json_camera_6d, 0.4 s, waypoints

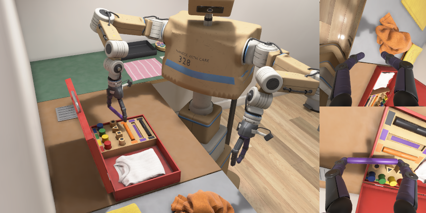R -196 26 1411, -2 83 55, 61 45 -65, 120, tips 0 -69 146, 0 68 147. L 273 192 1094, -28 94 21, -57 1 -82, 40, tips 0 28 146, 0 -28 147. Base. Camera 905, 1 -83 -55
{"right": {"position": [-0.196, 0.026, 1.411], "rotation": [0.790, -0.326, 0.519, 0.612, 0.448, -0.652], "gripper": 0.120, "thumb": [0.000, -0.069, 0.146], "index": [0.000, 0.068, 0.147]}, "left": {"position": [0.273, 0.192, 1.094], "rotation": [0.777, 0.345, -0.527, -0.565, 0.014, -0.825], "gripper": 0.040, "thumb": [0.000, 0.028, 0.146], "index": [0.000, -0.028, 0.147]}, "base": [0.000, 0.000, 0.000]}

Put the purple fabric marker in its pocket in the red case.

{"right": {"position": [-0.128, 0.056, 1.382], "rotation": [0.909, -0.221, 0.353, 0.416, 0.505, -0.756], "gripper": 0.106, "thumb": [0.000, -0.065, 0.147], "index": [0.000, 0.062, 0.149]}, "left": {"position": [0.273, 0.192, 1.094], "rotation": [0.777, 0.345, -0.527, -0.565, 0.014, -0.825], "gripper": 0.040, "thumb": [0.000, 0.029, 0.146], "index": [0.000, -0.028, 0.147]}, "base": [0.000, 0.000, 0.000]}
